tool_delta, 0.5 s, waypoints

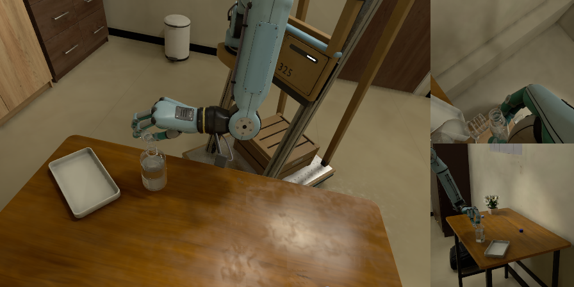R -124 434 450, -71 68 19, -70 -69 -19, 21, tips 15 26 125, 24 61 125, 7 64 126, -10 42 56, -22 42 51. Camera 576, 7 71 71, 99 -10 0

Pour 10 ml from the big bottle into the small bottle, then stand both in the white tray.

R500500499499499499485t501512497i499495499m500493498r500500500l501500501
